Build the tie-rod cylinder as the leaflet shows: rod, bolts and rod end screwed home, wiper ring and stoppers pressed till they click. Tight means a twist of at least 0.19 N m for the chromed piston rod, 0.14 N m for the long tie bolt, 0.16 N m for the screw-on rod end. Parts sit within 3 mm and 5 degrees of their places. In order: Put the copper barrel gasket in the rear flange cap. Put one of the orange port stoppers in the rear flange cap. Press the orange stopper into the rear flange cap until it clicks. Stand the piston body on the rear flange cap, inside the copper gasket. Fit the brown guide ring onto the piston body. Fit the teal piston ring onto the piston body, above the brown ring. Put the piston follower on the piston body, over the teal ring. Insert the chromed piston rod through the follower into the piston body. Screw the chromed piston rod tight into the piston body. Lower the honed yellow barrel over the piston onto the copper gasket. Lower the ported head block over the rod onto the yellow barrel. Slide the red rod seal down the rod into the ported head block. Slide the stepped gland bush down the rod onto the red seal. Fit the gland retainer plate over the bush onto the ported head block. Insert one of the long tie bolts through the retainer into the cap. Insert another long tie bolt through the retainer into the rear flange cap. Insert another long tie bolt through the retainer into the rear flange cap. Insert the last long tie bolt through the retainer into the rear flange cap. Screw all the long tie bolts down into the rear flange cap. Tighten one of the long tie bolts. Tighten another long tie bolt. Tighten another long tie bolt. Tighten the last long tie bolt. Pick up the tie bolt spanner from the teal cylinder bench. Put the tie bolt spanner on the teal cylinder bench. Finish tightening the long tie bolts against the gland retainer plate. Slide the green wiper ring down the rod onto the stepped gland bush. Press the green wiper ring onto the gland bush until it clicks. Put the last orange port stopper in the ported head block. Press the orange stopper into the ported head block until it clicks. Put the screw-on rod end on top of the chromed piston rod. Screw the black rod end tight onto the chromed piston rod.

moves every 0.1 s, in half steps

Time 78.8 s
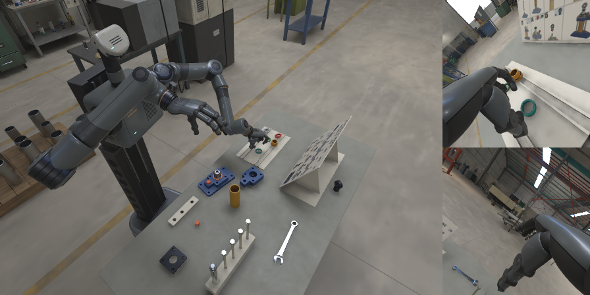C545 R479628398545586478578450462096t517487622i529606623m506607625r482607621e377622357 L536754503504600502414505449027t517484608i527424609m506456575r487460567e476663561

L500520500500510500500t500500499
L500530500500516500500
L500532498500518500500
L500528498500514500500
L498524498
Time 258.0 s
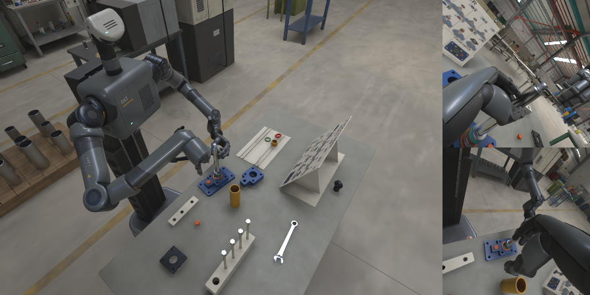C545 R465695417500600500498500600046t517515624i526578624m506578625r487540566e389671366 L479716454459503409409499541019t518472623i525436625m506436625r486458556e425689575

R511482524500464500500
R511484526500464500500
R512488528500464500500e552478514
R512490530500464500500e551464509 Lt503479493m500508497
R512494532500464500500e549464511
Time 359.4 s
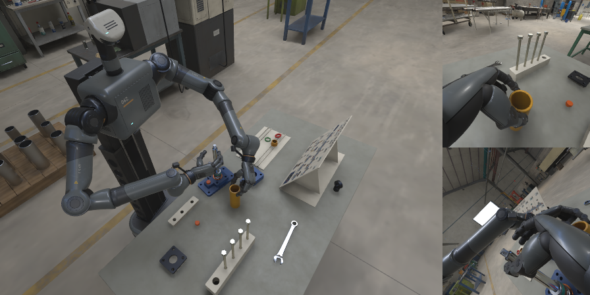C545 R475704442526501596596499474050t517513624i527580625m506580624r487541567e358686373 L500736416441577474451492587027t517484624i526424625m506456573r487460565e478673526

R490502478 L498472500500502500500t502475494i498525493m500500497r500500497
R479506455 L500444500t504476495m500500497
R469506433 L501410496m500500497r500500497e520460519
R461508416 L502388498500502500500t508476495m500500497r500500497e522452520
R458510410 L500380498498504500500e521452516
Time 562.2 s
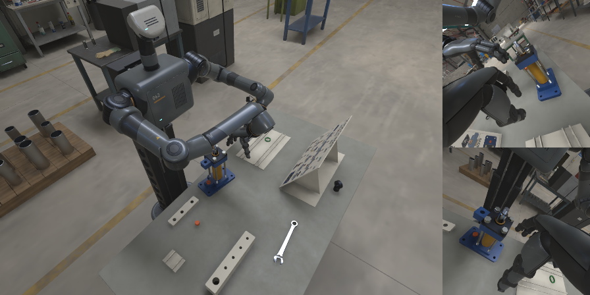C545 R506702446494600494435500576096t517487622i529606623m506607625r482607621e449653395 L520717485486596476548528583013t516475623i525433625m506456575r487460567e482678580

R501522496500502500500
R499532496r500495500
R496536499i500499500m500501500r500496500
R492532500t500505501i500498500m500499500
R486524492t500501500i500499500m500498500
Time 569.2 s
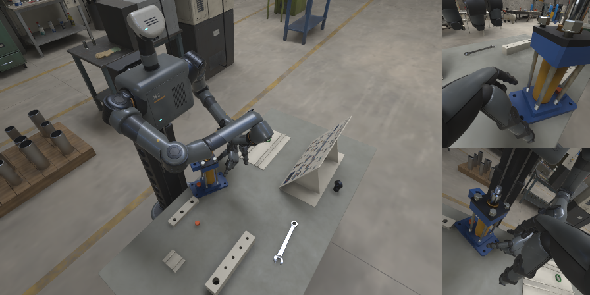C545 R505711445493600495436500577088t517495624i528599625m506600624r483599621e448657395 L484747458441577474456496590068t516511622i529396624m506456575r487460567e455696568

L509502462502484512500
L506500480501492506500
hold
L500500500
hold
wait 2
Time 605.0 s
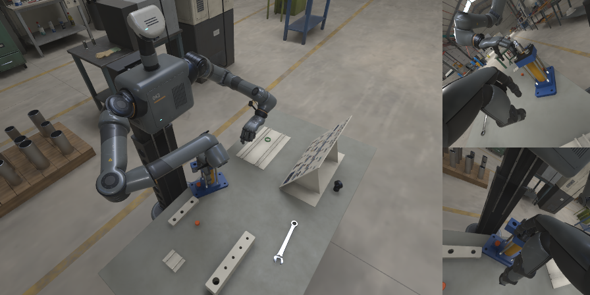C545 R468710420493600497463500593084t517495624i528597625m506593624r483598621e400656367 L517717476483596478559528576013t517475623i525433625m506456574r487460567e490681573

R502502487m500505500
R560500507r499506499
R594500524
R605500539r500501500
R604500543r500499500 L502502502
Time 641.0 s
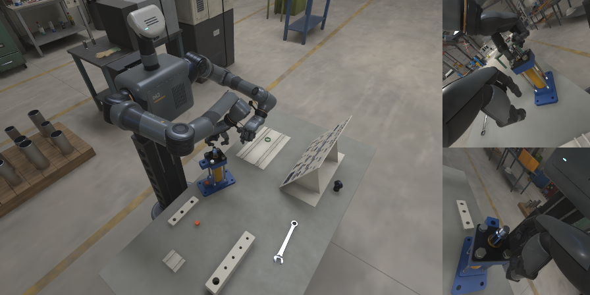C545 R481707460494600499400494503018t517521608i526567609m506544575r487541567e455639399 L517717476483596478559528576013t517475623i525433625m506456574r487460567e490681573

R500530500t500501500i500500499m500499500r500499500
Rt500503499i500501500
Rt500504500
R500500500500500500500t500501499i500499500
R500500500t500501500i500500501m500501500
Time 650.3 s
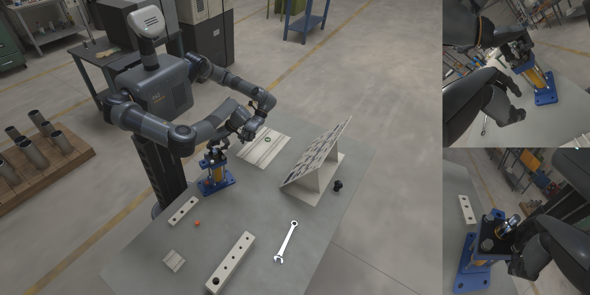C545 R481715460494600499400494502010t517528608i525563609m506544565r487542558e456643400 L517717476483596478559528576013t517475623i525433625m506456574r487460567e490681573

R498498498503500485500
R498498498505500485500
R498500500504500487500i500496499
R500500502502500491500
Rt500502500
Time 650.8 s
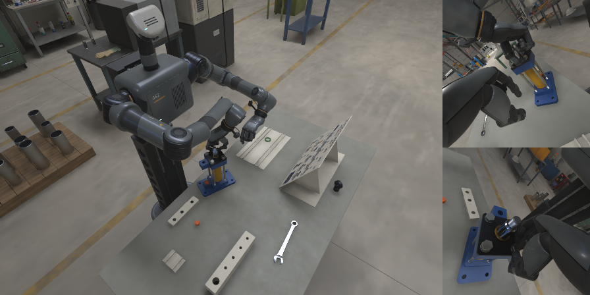C545 R481715460506600502400506502006t518530606i525562608m506544565r487542558e453641396 L517717476483596478559528576013t517475623i525433625m506456574r487460567e490681573

Ri500498500m500500501r500500501
hold
Ri500497499
R500504500499500504500t500503499i500496498
R500506500498500509500
R500506500497500507500i500496499m500500499r500500499
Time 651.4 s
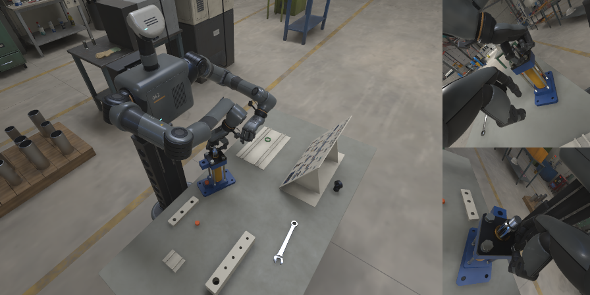C545 R481715460503600501400503502006t518531607i525561608m506544566r487542559e454642397 L517717476483596478559528576013t517475623i525433625m506456574r487460567e490681573

R500506500499500504500
hold
hold
R502506500499500504500t501504499
R502506500499502506500t501507498i500494498
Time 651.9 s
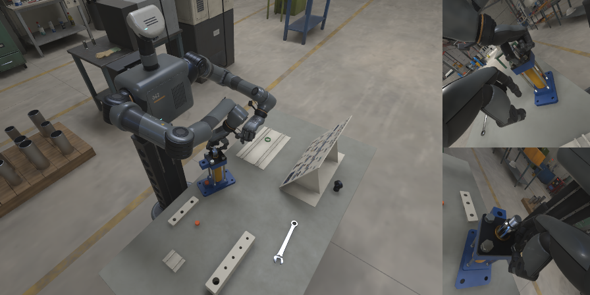C545 R481716460499600500400499502006t518530606i525561608m506544565r487542558e454642398 L517717476483596478559527576013t517475623i525433625m506456574r487460567e490681573

R502506500499512504500t501509497i499492497e500500500
R502506500500526502500m500501499r500500499
R502506502500532500500
R502506502500530500500r500501499
R500506502500520500500m500500499
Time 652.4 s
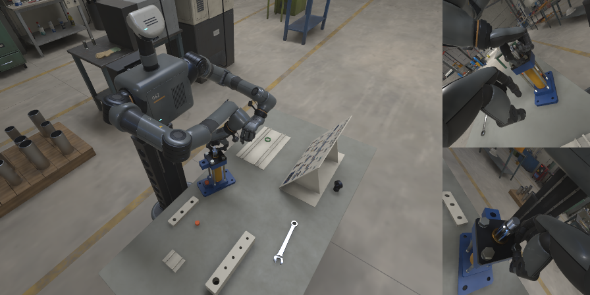C545 R481716460498600500403498525005t516532606i525561608m506545564r486543557e453643395 L517717476483596478559527576013t517475623i525433625m506456574r487460567e490681573

hold
hold
R500506502
R500506502500502500500
R500506502500514500500
R502506502502526500500e489502486
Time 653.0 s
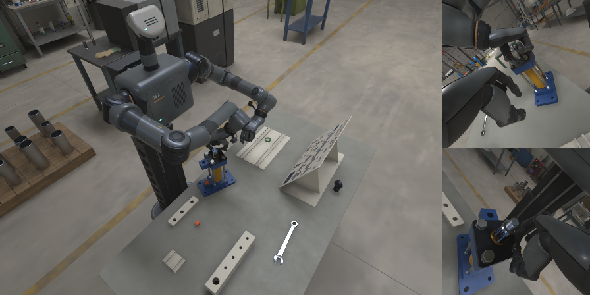C545 R481716460498600500405498533005t516532606i525561608m506545563r486543556e452643394 L517717476483596478559528576013t517475623i525433625m506456574r487460567e490681573

R502506500502532502500
R500506500500532502500
R500506500500520500500
hold
hold
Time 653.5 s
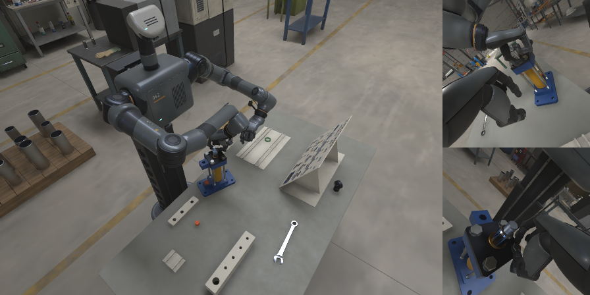C545 R481716460498600501412498548004t515532606i525560608m506545563r486543556e449643390 L517717476483596478559528576013t517475623i525433625m506456574r487460567e490681573

R500508498500498500500
R499508496500494500500
hold
R499508494500498502500
hold
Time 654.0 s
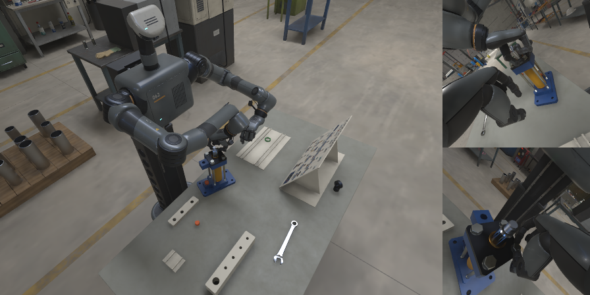C545 R481716460498600501411497546005t516532606i525561608m506545563r486543556e449644391 L517717476483596478559528576013t517475623i525433625m506456574r487460567e490681573

Rt504507498
Rt504509497i499491496
Rt505512495i499488494
R499508494500500500500
Rt505513495i499487493
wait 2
R499506496500500498500t502507498i499493497
R500502498t500499500i500499500
R500500500500500498500i500501500
R502498500500498498500t500498500i500502500
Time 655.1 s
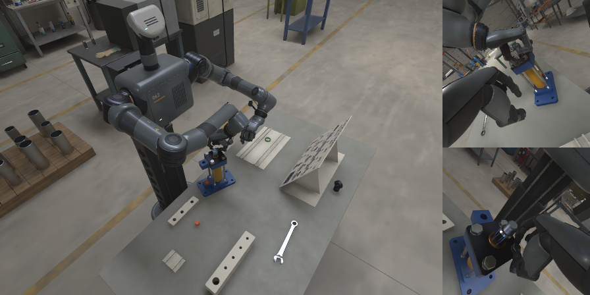C545 R481715460499600500411499546006t516531606i525561608m506545563r486543556e449643391 L517717476483596478559528576013t517475623i525433625m506456574r487460567e490681573

R500496500500484500500
R498496500500470500500t500499500i500501500e516492517
R498498500500464500500 L500500502
R500500500500464500500
R500500500500464500500
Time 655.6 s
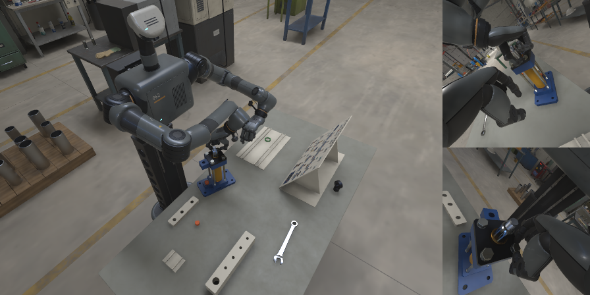C545 R481715460499600500402499522008t516530606i525563608m506545563r486543556e453642395 L517717476483596478559528576013t517475623i525433625m506456574r487460567e490681573

R498500498500466500500
R498500498500478500500
hold
hold
R500502500t502502501m500499512r500497510
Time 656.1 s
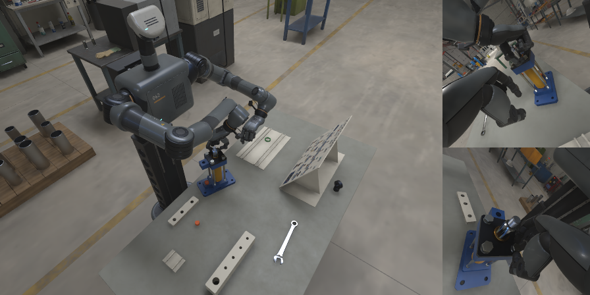C545 R481715460499600500400499505008t516530606i525563609m506545563r486543556e454642398 L517717476483596478559528576013t517475623i525433625m506456574r487460567e490681573

R500504500t502504501
R500504500
R500504500t501500500i500498500m500500502
R498504500t501502499i500496499m500500498r500500499
Rt501504498i500493497m500500497r500500497
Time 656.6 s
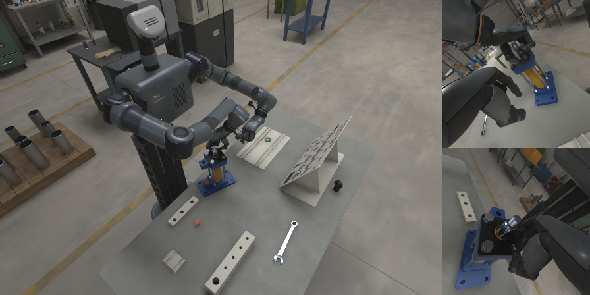C545 R481715460499600500400499506006t517531607i525563608m506544574r487540566e454643398 L517717476483596478559528576013t517475623i525433625m506456574r487460567e490681573

Rm500500497
Rt500506498m500500497r500500497
Rt501507498i500493498m500500497r500500497
R500504500t501512495i499489495m500500497
R500506500500500502500t502514495i499487494m500500497r500500497
Rt502514494m500500497
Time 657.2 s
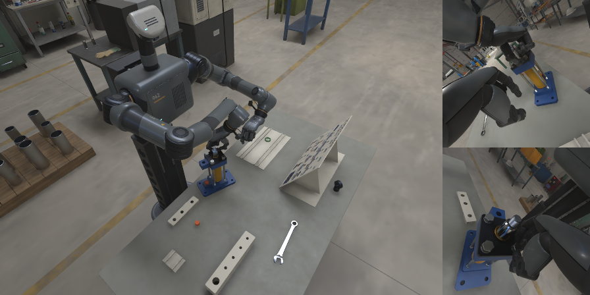C545 R481716460499600500400499506004t516532606i525561608m506544569r487540561e454643398 L517717476483596478559528576013t517475623i525433625m506456574r487460567e490681573

Rm500500497r500501497
Rm500500497
hold
R500506500500502500500m500501498r500501499
R500506500500510500500e500496498
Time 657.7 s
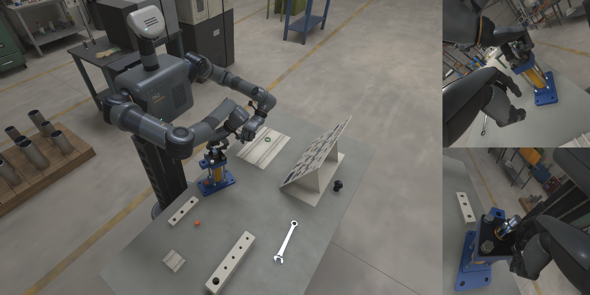C545 R481716460498600500400498507004t516532606i525561608m506545564r487542557e454643398 L517717476483596478559528576013t517475623i525433625m506456574r487460567e490681573

R500506500500516500500
R500506500500512498500
hold
R500506502500502500500
hold
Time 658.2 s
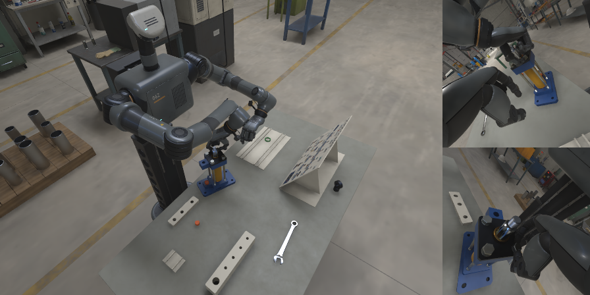C545 R481716460498600500401498514004t515532606i525561608m506545564r487542557e454642397 L517717476483596478559528576013t517475623i525433625m506456574r487460567e490681573

hold
R500506502502510500500
R500506502502518500500
R500506502500514500500
hold
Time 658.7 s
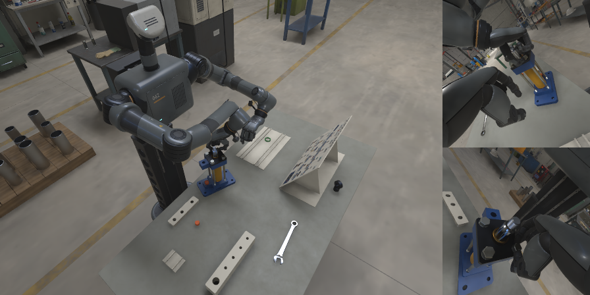C545 R481716460498600500402498522004t515533606i525561608m506545564r487542557e453643396 L517717476483596478559527576013t517475623i525433625m506456574r487460567e490681573

hold
R500506502500510498500
R500506500500518498500
R500506500502514500500
hold
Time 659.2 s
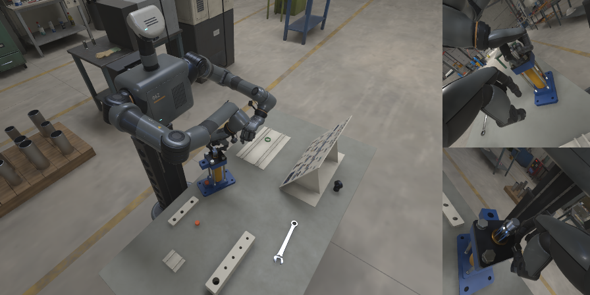C545 R481716460498600501405498530004t514533606i525561608m506545564r487542557e452643394 L517717476483596478559528576013t517475623i525433625m506456574r487460567e490681573

R500506502500502500500
hold
hold
R500506502500508500500
R500506500500516500500
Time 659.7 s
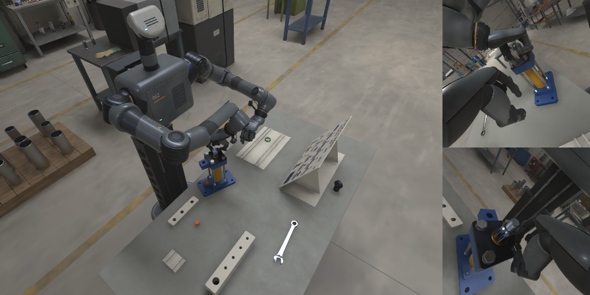C545 R481716460498600500406498533004t514533606i525561608m506545564r487542557e451643394 L517717476483596478559528576013t517475623i525433625m506456574r487460567e490681573

R500506500502516498500
hold
R500506500500502500500t506513495r500501499
hold
hold
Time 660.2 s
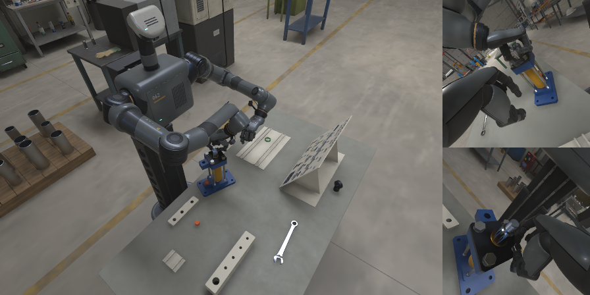C545 R481716460498600501408498539004t515532606i525561608m506545564r486543556e450643392 L517717476483596478559528576013t517475623i525433625m506456574r487460567e490681573

R500506500
hold
R500506500500506500500
R500506500500518500500
R500506500500526500500
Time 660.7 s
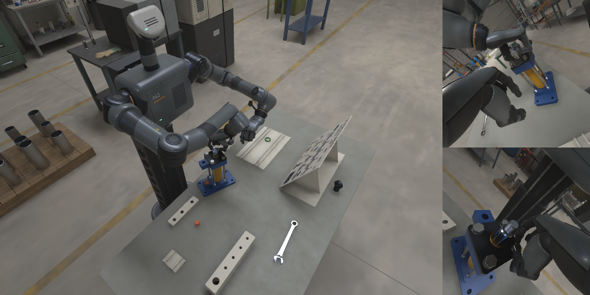C545 R482716460498600500411498546004t516532606i525561608m506545564r486543556e449644391 L517717476483596478559528576013t517475623i525433625m506456574r487460567e490681573

R500506500500528500500e487498484
R500506500500522500500
R500506500500512500500
hold
hold
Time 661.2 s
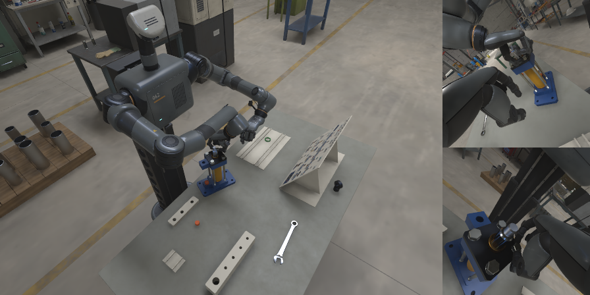C545 R482716460498600500418498557004t516532606i525561608m506545564r486543556e447643388 L517717476483596478559528576013t517475623i525433625m506456574r487460567e490681573

R500506500502512500500
R500506500502524498500
R500506500500528498500
R500506500500528500500
R500506502500518500500
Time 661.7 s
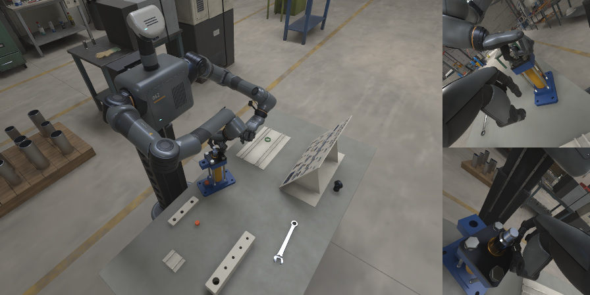C545 R482716460499600501431498573004t516532606i525561608m506545564r486543556e444643385 L517717476483596478559528576013t517475623i525433625m506456574r487460567e490681573

hold
hold
R500506502500512500500
R500506502500524500500e488496488
R500506500500528500500
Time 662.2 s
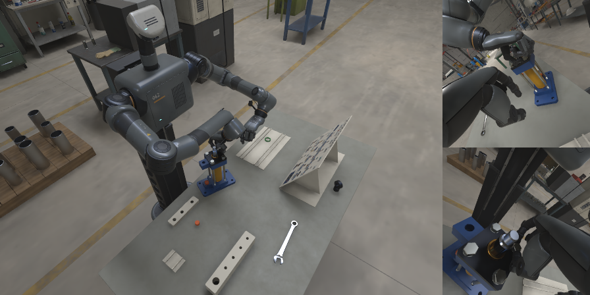C545 R482716460499600501440498580004t516532606i525561608m506545564r486543556e442643383 L517717476483596478559527576013t517475623i525433625m506456574r487460567e490681573

R500506500500526500500
R500506502500518500500
hold
hold
hold
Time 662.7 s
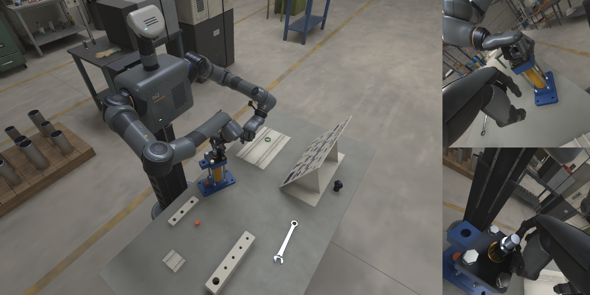C545 R482716460499600501449498586004t516532606i525561608m506545564r486543556e439642381 L517717476483596478559527576013t517475623i525433625m506456574r487460567e490681573

R500506502500508500500
R500506500500516500500
R500506500500518500500
R500506500500518500500
R500506502500512500500
